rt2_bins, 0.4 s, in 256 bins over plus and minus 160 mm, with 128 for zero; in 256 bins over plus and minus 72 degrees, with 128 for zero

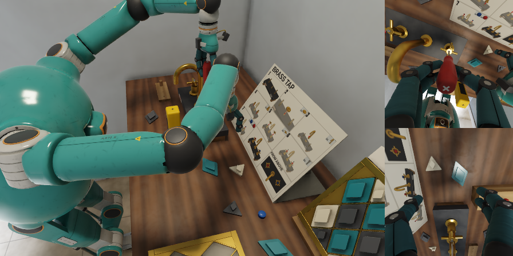R 557 -79 151, 0 0 -100, -100 -1 0, 104, tips 0 -61 146, 12 60 147, -12 60 147. L 551 90 277, 0 0 -100, 29 -96 0, 17, tips 0 17 145, 12 -19 146, -12 -15 145. Base. Camera 342 -656 692, 15 74 -65, 98 -21 -2

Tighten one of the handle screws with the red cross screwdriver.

0 128 128 128 128 128 128 45 128 128 128 128 128 128 128 128 128 128 128 128 128 128 48 250 128 128 128 128 128 128 128 128 128 128 128 128
